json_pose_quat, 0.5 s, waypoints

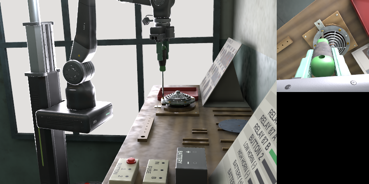R 508 -63 225, 0 1 -100, 28 96 0, 31. Base. Camera 893 -1253 378, -38 90 -23, 93 38 -4
{"arm": {"position": [0.508, -0.063, 0.225], "rotation": [0.001, -0.141, -0.990, -0.003], "gripper": 0.031}, "base": [0.000, 0.000, 0.000]}

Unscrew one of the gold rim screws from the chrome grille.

{"arm": {"position": [0.507, -0.065, 0.230], "rotation": [0.002, -0.458, -0.889, -0.001], "gripper": 0.021}}
